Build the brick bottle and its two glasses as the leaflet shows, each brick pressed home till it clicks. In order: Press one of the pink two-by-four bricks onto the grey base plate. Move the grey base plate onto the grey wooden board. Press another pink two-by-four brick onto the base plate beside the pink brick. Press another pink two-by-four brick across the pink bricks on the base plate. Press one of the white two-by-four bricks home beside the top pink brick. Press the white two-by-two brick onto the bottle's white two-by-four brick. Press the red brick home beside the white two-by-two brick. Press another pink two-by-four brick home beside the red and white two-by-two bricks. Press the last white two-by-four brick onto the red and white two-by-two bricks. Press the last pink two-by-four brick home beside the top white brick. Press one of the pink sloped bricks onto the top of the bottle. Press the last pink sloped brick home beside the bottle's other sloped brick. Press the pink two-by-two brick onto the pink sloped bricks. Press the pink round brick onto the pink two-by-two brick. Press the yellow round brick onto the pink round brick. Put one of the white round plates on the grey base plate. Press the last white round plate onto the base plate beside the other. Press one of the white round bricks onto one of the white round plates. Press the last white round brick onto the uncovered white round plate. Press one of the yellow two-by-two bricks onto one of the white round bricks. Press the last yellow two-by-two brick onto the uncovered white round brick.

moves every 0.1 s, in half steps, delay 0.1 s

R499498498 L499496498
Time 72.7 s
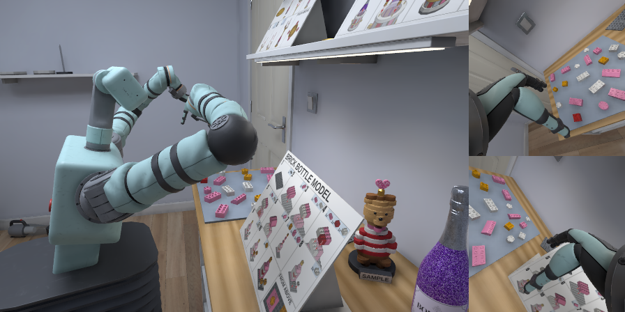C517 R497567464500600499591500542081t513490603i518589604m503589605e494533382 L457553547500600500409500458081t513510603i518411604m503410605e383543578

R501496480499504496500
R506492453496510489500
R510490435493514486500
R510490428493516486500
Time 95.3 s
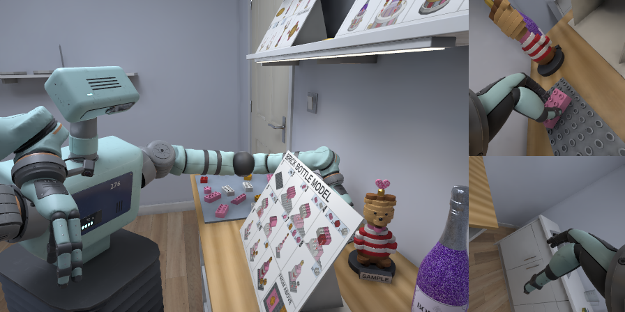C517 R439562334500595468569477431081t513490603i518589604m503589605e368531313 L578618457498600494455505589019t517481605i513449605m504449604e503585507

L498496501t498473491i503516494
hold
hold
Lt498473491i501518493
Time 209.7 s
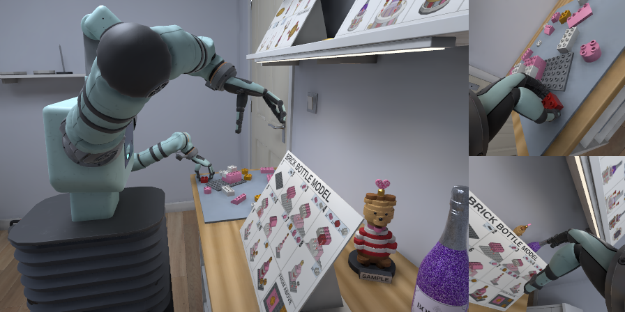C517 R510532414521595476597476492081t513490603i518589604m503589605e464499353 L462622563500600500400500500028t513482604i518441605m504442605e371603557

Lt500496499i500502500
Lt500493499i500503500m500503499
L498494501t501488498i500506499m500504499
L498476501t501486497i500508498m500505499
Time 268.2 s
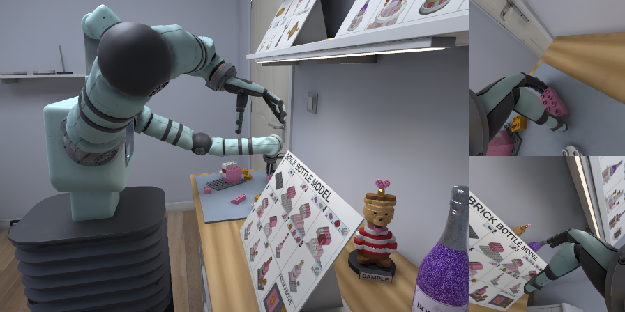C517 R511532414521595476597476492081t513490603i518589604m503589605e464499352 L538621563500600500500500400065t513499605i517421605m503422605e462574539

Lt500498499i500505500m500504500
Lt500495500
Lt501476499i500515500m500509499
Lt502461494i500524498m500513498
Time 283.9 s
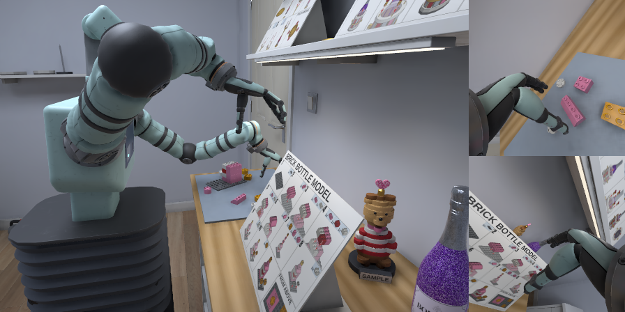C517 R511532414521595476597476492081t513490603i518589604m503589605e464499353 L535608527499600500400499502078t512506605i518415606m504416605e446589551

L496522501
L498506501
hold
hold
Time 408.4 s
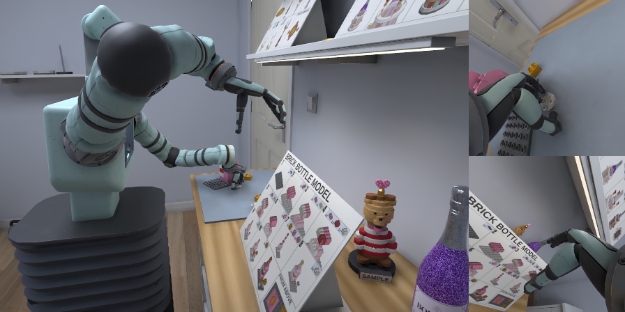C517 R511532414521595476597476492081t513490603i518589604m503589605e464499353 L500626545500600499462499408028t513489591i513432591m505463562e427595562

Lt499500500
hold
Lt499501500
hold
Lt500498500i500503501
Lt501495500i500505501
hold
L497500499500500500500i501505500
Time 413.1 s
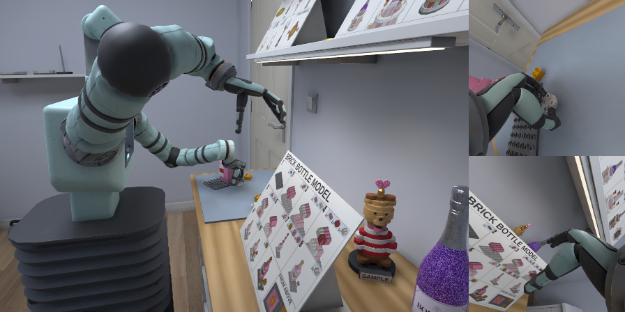C517 R511532414521595476597476492081t513490603i518589604m503589605e464499353 L501620544500600500457500410017t514482591i514442592m505463560e429594562

L495492485496530501500
L491492486496530501500
L489492487498530501500
L488492490498532501500
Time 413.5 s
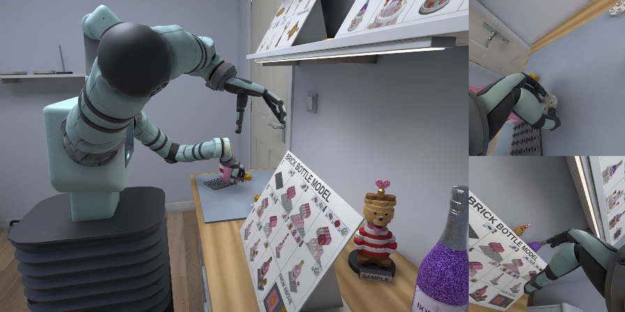C517 R511532414521595476597476492081t513490603i518589604m503589605e464499353 L500619541499600498440498420017t514482591i514442592m505463560e427591567

L488494490496532501500
L487496488497530503500
L487496488499530503500e489478523
L488496490498530501500
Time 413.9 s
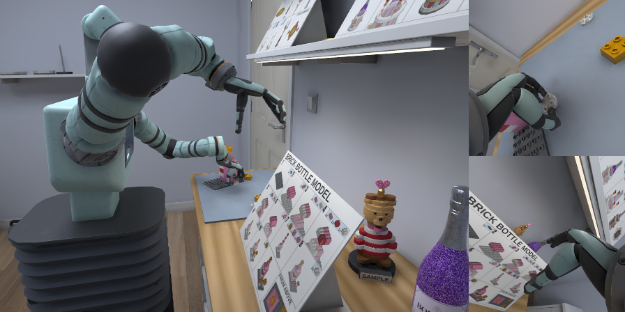C517 R510532414521595476597476492081t513490603i518589604m503589605e464499353 L497618538497600498421496439017t514482591i514442592m505463560e423586574

L488494490498532501500
L486496490499532503500
L484496491497530503500
L483498493497530503500
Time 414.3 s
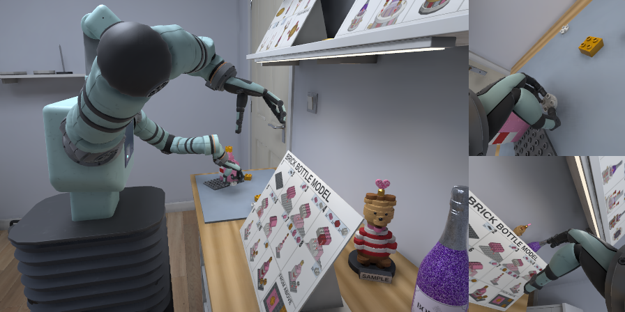C517 R510532414521595476597476492081t513490603i518589604m503589605e464499353 L494618535495600498409495459017t514482590i514442592m505463560e420582578

L483498493499530503500
L483498495499530503500
L484498497499530503500
L482498498499532503500
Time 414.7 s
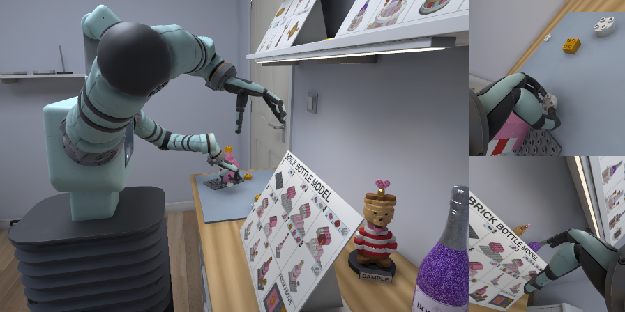C517 R510532414521595476597476492081t513490603i518589604m503589605e464499353 L491618534492600499402492481017t514482590i514442592m505463560e416579582

L481496500499532503500
L482496502501530502500m500500501
L482496502501530502500
L482498504499530503500
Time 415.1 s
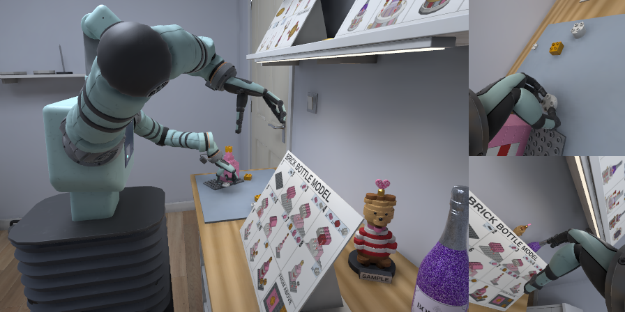C517 R510532414521595476597476492081t513490603i518589604m503589605e464499353 L488618534491600501400491502016t514482590i514442592m505463560e412575585

L483498506499530503500
L484496508501530502500
L484496508501532502500
L483498506499532503500
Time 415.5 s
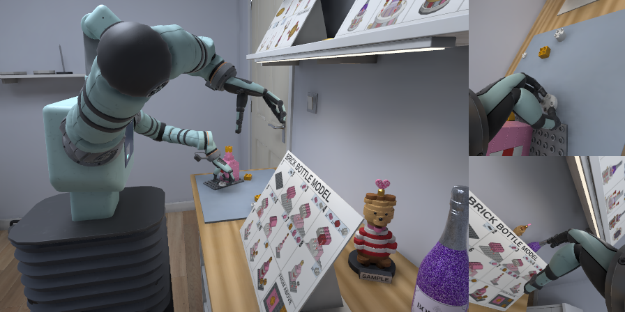C517 R510532414521595476597476492081t513490603i518589604m503589605e464499353 L484618536490599503405489528016t514482590i514442592m505463561e408569588

L484498508499530503500
L486498509501530502500
L486500509501530502500
L489500510501530504500
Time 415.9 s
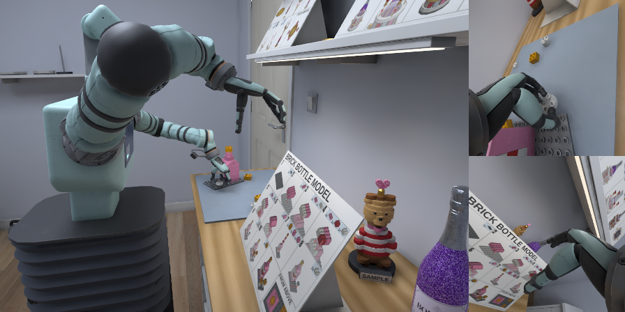C517 R510532414521595476597476492081t513490603i518589604m503589605e464499353 L481618538489599506414488550016t514482590i514442592m505463561e406565590

L491500512503532503500
L492500513503532501500
L495500515501530502500
L497502516501528502500
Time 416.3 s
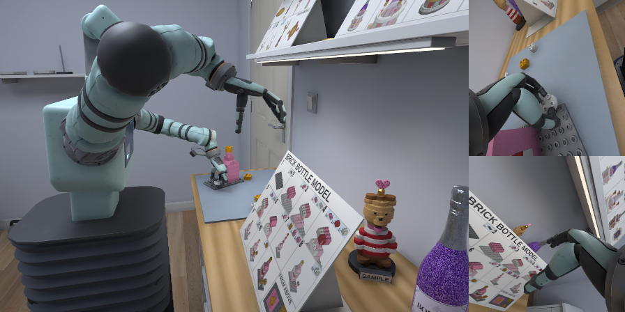C517 R511532414521595476597476492081t513490603i518589604m503589605e464499353 L479619541490599510429485569016t514482590i514442592m505463561e406562591

L496502518501520502500
L497502520
L497502514i500499500
L498498505
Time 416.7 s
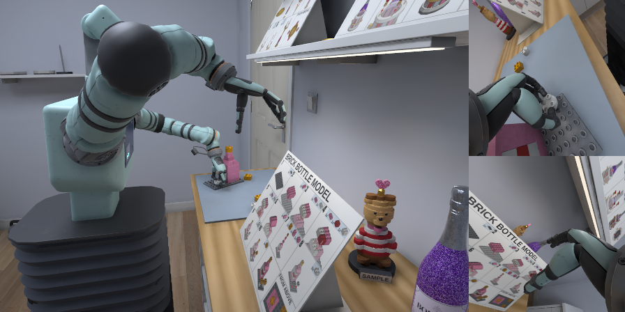C517 R511532414521595476597476493081t513490603i518589604m503589605e464499353 L479620545490599511437485577016t514482590i514443592m505463561e406561592

hold
Lt500499500
Li500499500m500500501
Lt501498500
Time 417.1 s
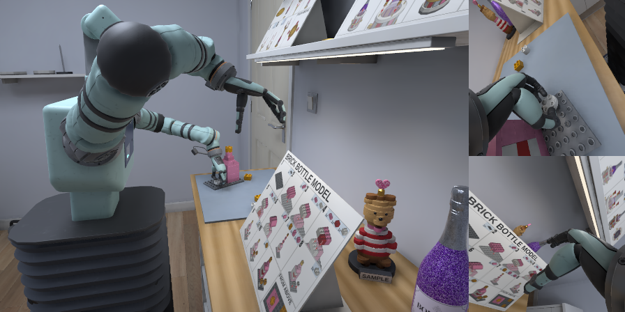C517 R510532414521595476597476492081t513490603i518589604m503589605e464499353 L479620546490599511437485576016t514481590i514441592m505463561e406561592

L499498498m500500501
hold
hold
hold
hold
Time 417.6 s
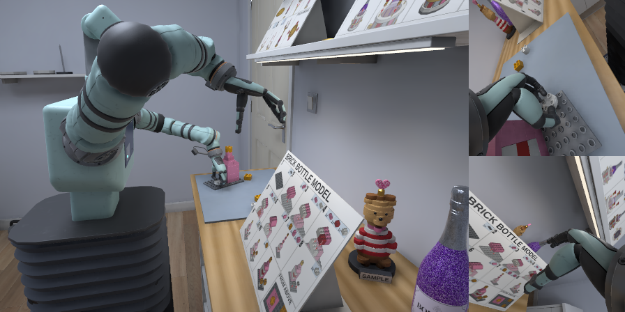C517 R510532414521595476597476492081t513490603i518589604m503589605e464499353 L479620546490599511437485576015t514480590i514441592m505463562e406561592

Lt500500501
L497498499t500501501
hold
hold
L497496499499500498500t499500500
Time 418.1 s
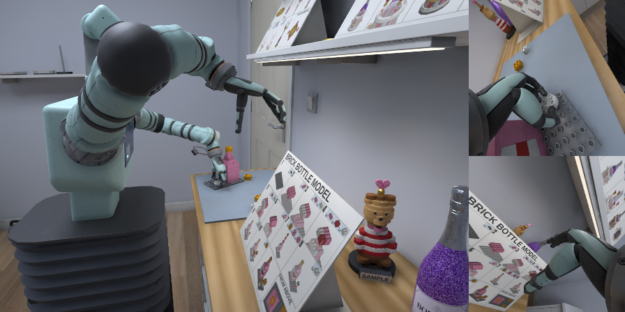C517 R510532414521595476597476492081t513490603i518589604m503589605e464499353 L479620546490599511437485576016t514480591i514441592m505463562e406561592

L497498499496502495500
L498500501491504493500
L499500503488504490500
L499498504490504489500t500500499
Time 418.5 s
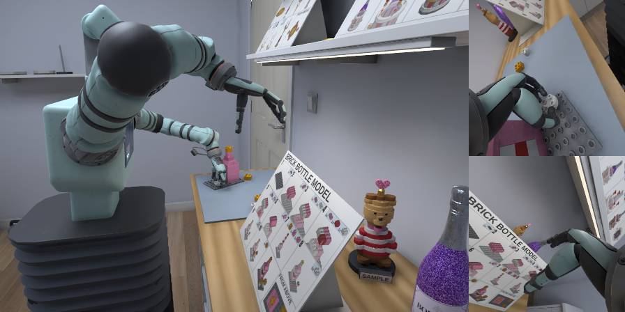C517 R510532414521595476597476492081t513490603i518589604m503589605e464499353 L479621546494600507438491578016t514480591i514441592m505463562e403562592

L498498505490504489500
L497500503490504491500
L499502503494502494500
L498502501
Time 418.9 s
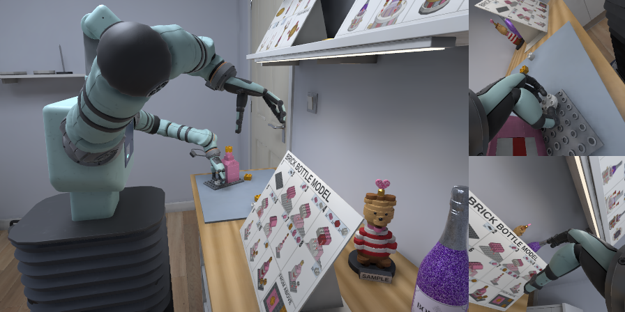C517 R510532414521595476597476492081t513490603i518589604m503589605e464499353 L479621546501600499440501580015t514480590i514441592m505463562e399564591

L498500501t501501500
hold
hold
hold
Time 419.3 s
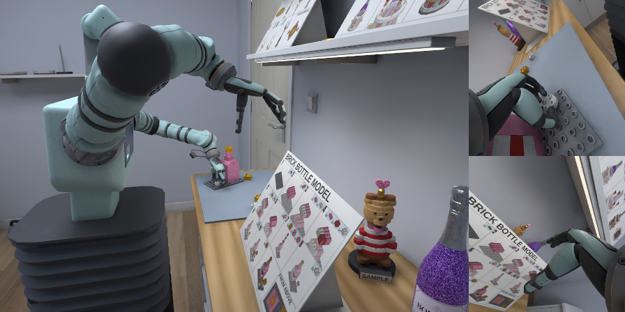C517 R511532414521595476597476492081t513490603i518589604m503589605e464499353 L479622547502600499440502580016t514481590i514441592m505463562e399564591

hold
hold
Lt500499501
hold
hold
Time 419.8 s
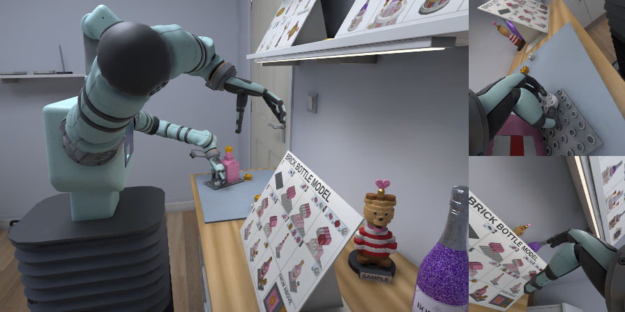C517 R510532414521595476597476492081t513490603i518589604m503589605e464499353 L479622547502600499440502580016t514480591i514441592m505463562e399564591

Lt499500500
hold
L499498498498502501500t499500499
hold
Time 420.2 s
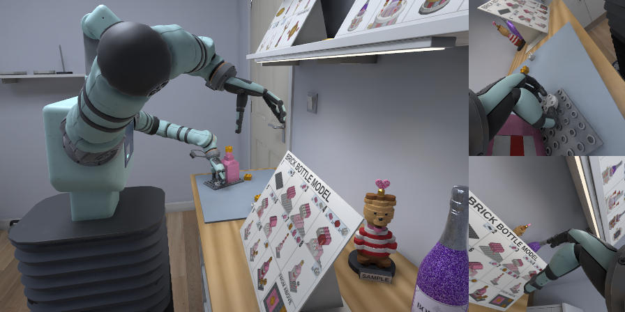C517 R510532414521595476597476492081t513490603i518589604m503589605e464499353 L479622547502600498441502580016t514480591i514441592m505463562e399564591

L501498496497502499500
L501498496497502499500
L499498498
Lt501500500
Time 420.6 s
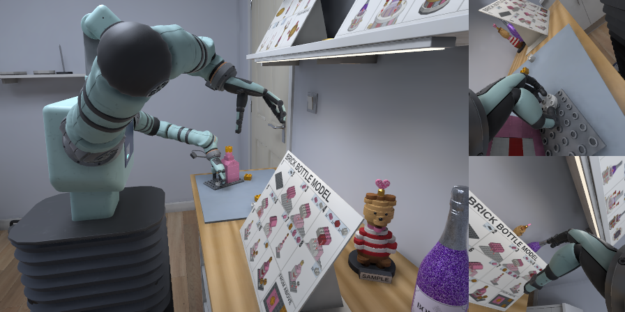C517 R510532414521595476597476492081t513490603i518589604m503589605e464499353 L479622546502600497442504581015t513480590i514441592m505463562e400565591

L497500499
hold
hold
hold
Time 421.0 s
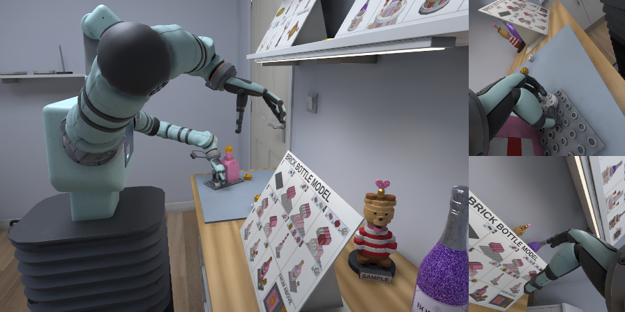C517 R510532414521595476597476492081t513490603i518589604m503589605e464499353 L479622546502600497442504581015t514480590i514441592m505463562e399565591

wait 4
Lt500501501
hold
L498498501
Lt499500500
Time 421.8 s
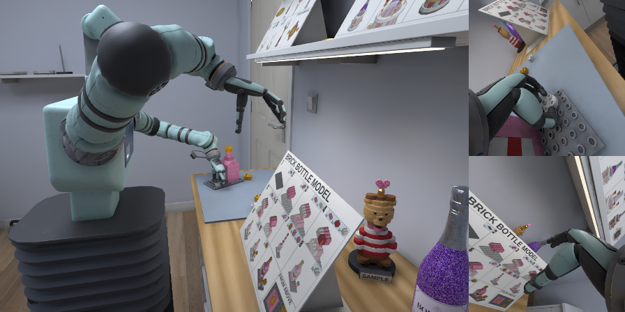C517 R510532414521595476597476492081t513490603i518589604m503589605e464499353 L479622546502600497442504581016t514480591i514441592m505463562e399565591

hold
L498496501
L498498501
hold
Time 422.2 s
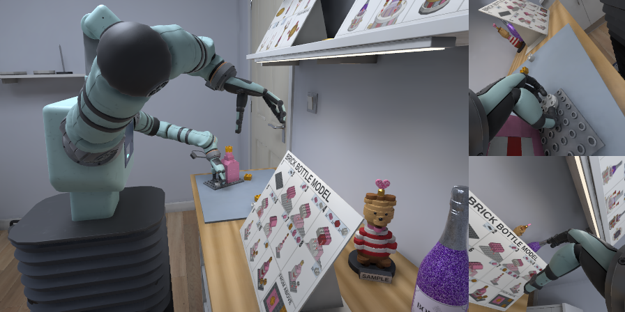C517 R510532414521595476597476492081t513490603i518589604m503589605e464499353 L479622547502600497442504581016t514480591i514441592m505463562e399565591

L497498499
hold
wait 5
Lt501500500
Lt500504500i499497500
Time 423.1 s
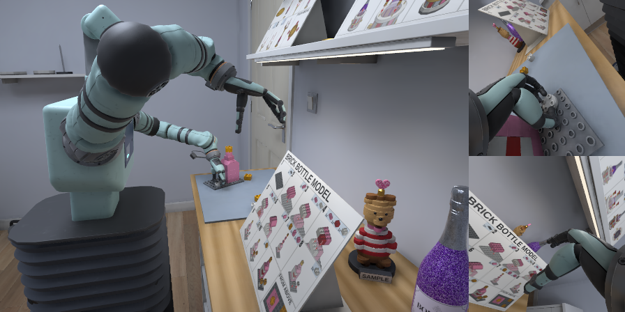C517 R510532414521595476597476492081t513490603i518589604m503589605e464499353 L479623547502600497442504581016t514480591i514441592m505463562e399565591

Lt500508500i499495500
hold
Lt500506500
Lt500504499
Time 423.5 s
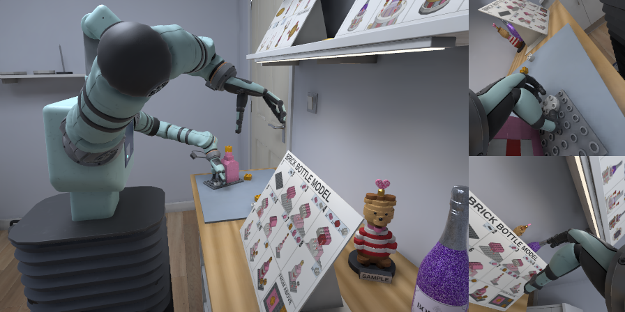C517 R510532414521595476597476492081t513490603i518589604m503589605e464499353 L479623547502600497442504581025t514487591i513436592m505463562e399565591

hold
Lt500501500
Lt500498500
Lt500497500
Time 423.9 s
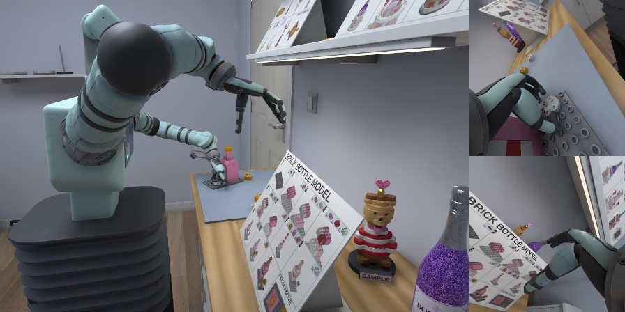C517 R510532414521595476597476492081t513490603i518589604m503589605e464499353 L479623547502600497442504581027t514489591i513436592m505463562e399565591

hold
L499492498t500498500
L500486500
L500486500503500501500
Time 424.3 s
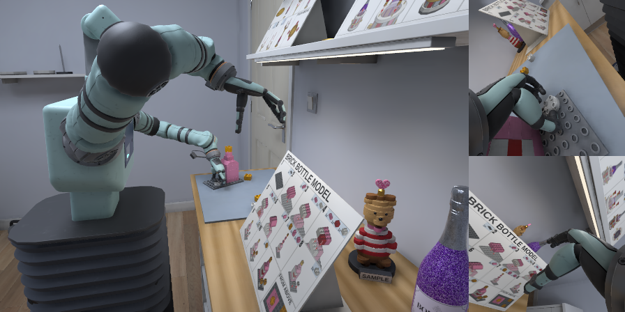C517 R510532414521595476597476492081t513490603i518589604m503589605e464499353 L479621547502600497442504581024t514486591i513436592m505463562e399564591

L499488498503500503500
L499490498503500503500
L500492500505500502500
hold
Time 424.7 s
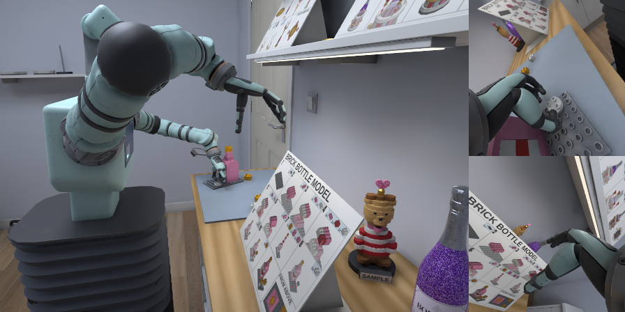C517 R510532414521595476597476492081t513490603i518589604m503589605e464499353 L480620547500600500442500581024t514486591i513436592m505463562e401563592

L497498499
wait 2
Lt500498500i501504500
Lt500496500i501505500
Li500505500
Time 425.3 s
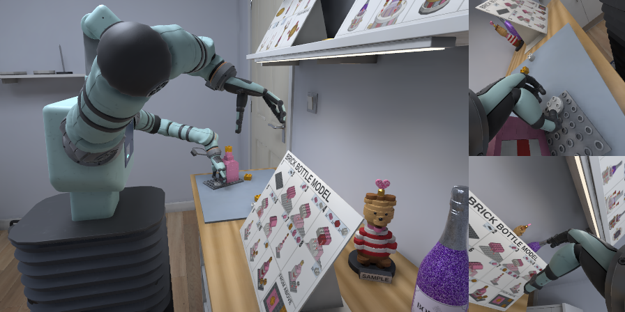C517 R510532414521595476597476492081t513490603i518589604m503589605e464499353 L479620547500600500442500581022t513485591i514438592m505463562e401563592

Lt500497500i500505500
Li500505500
Lt501497500i501505500
Lt501497500i501505500
